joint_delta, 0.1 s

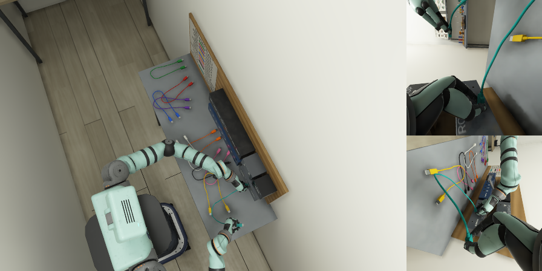R joints 43 67 -39 131 56 -69 10, 484 -195 1026, 66 -27 -70, 38 92 1, 4, tips 13 28 104, 13 52 105, 6 38 52. L joints 63 26 -50 78 66 -48 -33, 620 -27 973, 67 -5 -74, -3 100 -9, 3, tips 19 -29 104, 14 -50 105, 6 -38 53. Torso joints 281. Base. Camera 255 -216 2576, 16 31 -94, 91 -41 2

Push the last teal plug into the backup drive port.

R501498499496501502497496t502512496i502488496m500500500 L502498500486507507486497t500467482i507531481m500500500
